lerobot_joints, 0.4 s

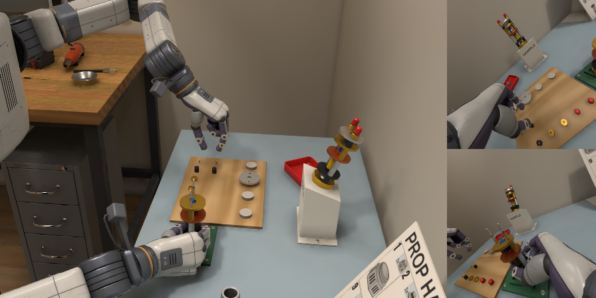R joints 22 50 -41 106 94 -16 28, 539 -107 864, 5 93 -36, 99 -1 12, 7, tips 22 31 124, 17 63 125, 6 43 72, -10 40 64, -21 39 58. L joints 103 45 -108 118 56 -64 77, 545 134 922, 3 -1 -100, -99 12 -3, 10, tips 15 -29 125, 15 -65 125, 7 -43 74, -10 -40 66, -21 -39 60. Torso joints 628. Base. Camera 677 -840 1475, -9 86 -50, 99 11 1
{"right_j1.pos": 21.7, "right_j2.pos": 50.4, "right_j3.pos": -41.0, "right_j4.pos": 106.4, "right_j5.pos": 94.4, "right_j6.pos": -15.7, "right_j7.pos": 27.5, "right_grip.pos": 8, "right_thumb_x.pos": 22.2, "right_thumb_y.pos": 30.9, "right_thumb_z.pos": 123.7, "right_index_x.pos": 16.9, "right_index_y.pos": 63.0, "right_index_z.pos": 125.0, "right_middle_x.pos": 5.8, "right_middle_y.pos": 43.4, "right_middle_z.pos": 72.1, "right_ring_x.pos": -10.1, "right_ring_y.pos": 40.0, "right_ring_z.pos": 64.5, "right_little_x.pos": -21.1, "right_little_y.pos": 38.9, "right_little_z.pos": 58.2, "left_j1.pos": 103.0, "left_j2.pos": 44.8, "left_j3.pos": -108.5, "left_j4.pos": 117.7, "left_j5.pos": 55.6, "left_j6.pos": -64.2, "left_j7.pos": 77.1, "left_grip.pos": 11, "left_thumb_x.pos": 15.0, "left_thumb_y.pos": -28.6, "left_thumb_z.pos": 124.6, "left_index_x.pos": 15.0, "left_index_y.pos": -64.7, "left_index_z.pos": 125.2, "left_middle_x.pos": 6.6, "left_middle_y.pos": -43.4, "left_middle_z.pos": 74.1, "left_ring_x.pos": -9.9, "left_ring_y.pos": -40.4, "left_ring_z.pos": 66.1, "left_little_x.pos": -21.5, "left_little_y.pos": -39.1, "left_little_z.pos": 59.8, "t1.pos": 628.4, "forward.pos": 0.0, "left.pos": 0.0, "turn_left.pos": 0.0}

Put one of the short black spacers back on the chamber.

{"right_j1.pos": 21.8, "right_j2.pos": 50.1, "right_j3.pos": -41.8, "right_j4.pos": 105.5, "right_j5.pos": 93.7, "right_j6.pos": -16.3, "right_j7.pos": 27.7, "right_grip.pos": 9, "right_thumb_x.pos": 14.8, "right_thumb_y.pos": 29.6, "right_thumb_z.pos": 123.9, "right_index_x.pos": 15.0, "right_index_y.pos": 63.4, "right_index_z.pos": 125.1, "right_middle_x.pos": 6.2, "right_middle_y.pos": 43.4, "right_middle_z.pos": 71.9, "right_ring_x.pos": -10.3, "right_ring_y.pos": 40.2, "right_ring_z.pos": 64.3, "right_little_x.pos": -21.0, "right_little_y.pos": 39.3, "right_little_z.pos": 57.6, "left_j1.pos": 97.8, "left_j2.pos": 46.0, "left_j3.pos": -112.0, "left_j4.pos": 116.5, "left_j5.pos": 47.7, "left_j6.pos": -63.9, "left_j7.pos": 84.6, "left_grip.pos": 11, "left_thumb_x.pos": 15.0, "left_thumb_y.pos": -28.6, "left_thumb_z.pos": 124.6, "left_index_x.pos": 14.7, "left_index_y.pos": -65.2, "left_index_z.pos": 125.3, "left_middle_x.pos": 6.5, "left_middle_y.pos": -43.3, "left_middle_z.pos": 74.1, "left_ring_x.pos": -10.0, "left_ring_y.pos": -40.6, "left_ring_z.pos": 66.0, "left_little_x.pos": -21.3, "left_little_y.pos": -39.1, "left_little_z.pos": 59.9, "t1.pos": 626.6, "forward.pos": -0.1, "left.pos": 0.0, "turn_left.pos": 0.0}
